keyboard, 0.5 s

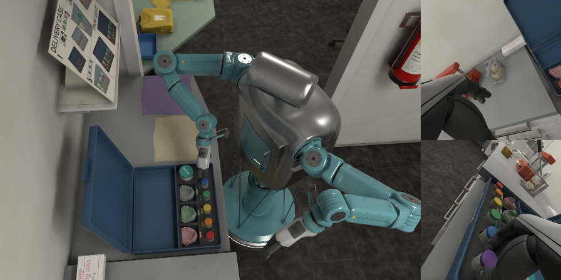R 26 1408 749, 0 100 0, -17 0 -99, 22, tips 16 28 124, 21 65 125, 4 65 125. L 255 1115 355, 0 100 0, 88 0 48, 96, tips 15 12 123, 21 -106 124, 4 -106 125. Base. Camera 1454, 3 84 54, 100 -4 0

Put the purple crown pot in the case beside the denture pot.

R> r1 z14 thumb -2 -24 5 index 1 17 4 middle 0 13 2
